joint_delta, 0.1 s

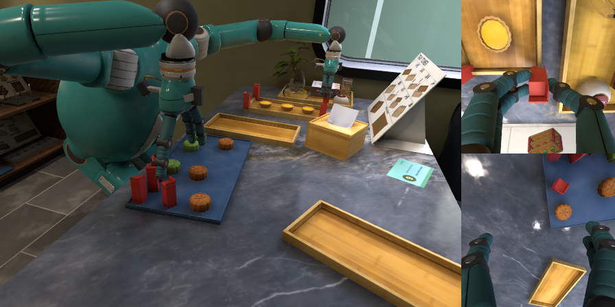R joints 116 121 -68 121 -68 96 120, 382 -419 187, 0 0 -100, 0 100 0, 126, tips 0 -75 146, 12 74 147, -12 74 147. L joints 108 85 -73 61 -82 89 89, 600 508 84, 1 0 -100, 7 100 0, 19, tips 0 19 145, 12 -18 146, -12 -17 147. Torso joints 284. Base. Camera 644 -911 472, -28 84 -46, 94 33 4

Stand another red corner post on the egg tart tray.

L498498500500500497500485t500489496i500509497m500509497 B500500500
